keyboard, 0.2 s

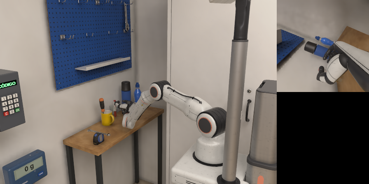R -153 620 1896, -68 -20 70, 69 14 71, 18, tips 24 39 154, 24 94 157, 9 62 105, -14 57 94, -30 55 85. Camera 762, -1 28 96, 100 2 0

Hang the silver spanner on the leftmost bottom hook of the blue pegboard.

> d1 r1
